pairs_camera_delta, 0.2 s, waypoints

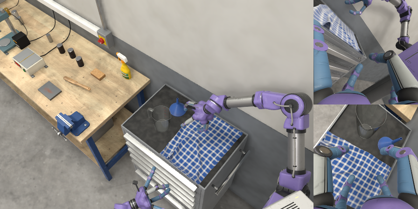R 213 87 1747, -34 34 88, 78 -43 46, 127, tips 0 -78 179, 70 0 179, 0 68 179, -68 0 179. L 55 463 1622, 91 -40 13, -16 -62 -77, 33, tips 0 26 179, 145 0 159, 0 -26 179, -146 0 158. Camera 1640, -7 -59 -81

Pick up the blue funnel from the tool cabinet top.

R: position x=-27 y=-19 z=+1 rotation rx=+1.8 ry=-4.8 rz=+5.8 grip=-18 thumb thumb_x=+0 thumb_y=+9 thumb_z=+0 index index_x=-12 index_y=+0 index_z=+0 middle middle_x=+0 middle_y=-12 middle_z=+0 ring ring_x=+12 ring_y=+0 ring_z=+0 | L: position x=+0 y=+0 z=+0 grip=-1 thumb thumb_x=+0 thumb_y=+0 thumb_z=+0 index index_x=+2 index_y=+0 index_z=-1 middle middle_x=+0 middle_y=+0 middle_z=+0 ring ring_x=+0 ring_y=+0 ring_z=+0
